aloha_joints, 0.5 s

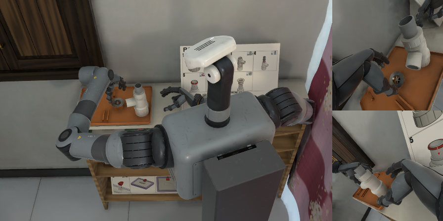R joints 18 45 -52 92 -102 -6 -134, 535 6 94, 20 93 -30, 98 -20 1, 73, tips 17 2 124, 28 91 125, 6 92 125, -13 40 67. L joints 42 49 -43 84 76 -55 -20, 659 196 95, -1 0 -100, -64 76 0, 72, tips 17 -2 124, 28 -91 124, 6 -91 124, -13 -40 66. Torso joints 735. Base. Camera -551 308 1325, 63 -18 -75, -33 -94 -6
[0.742, 0.858, -0.759, 1.471, 1.328, -0.952, -0.354, 0.75, 0.017, -0.002, 0.124, 0.028, -0.091, 0.124, 0.006, -0.091, 0.124, -0.013, -0.040, 0.066, 0.314, 0.780, -0.903, 1.614, -1.786, -0.109, -2.346, 0.76, 0.017, 0.002, 0.124, 0.028, 0.091, 0.125, 0.006, 0.092, 0.125, -0.013, 0.040, 0.067, 0.735, 0.000, 0.000, 0.000]

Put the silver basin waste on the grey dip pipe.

[0.733, 0.837, -0.769, 1.436, 1.319, -0.929, -0.381, 0.76, 0.017, -0.002, 0.124, 0.027, -0.091, 0.124, 0.006, -0.092, 0.124, -0.013, -0.040, 0.066, 0.317, 0.781, -0.906, 1.613, -1.787, -0.111, -2.342, 0.76, 0.017, 0.002, 0.123, 0.028, 0.091, 0.125, 0.006, 0.092, 0.125, -0.013, 0.040, 0.067, 0.735, 0.000, 0.000, 0.000]
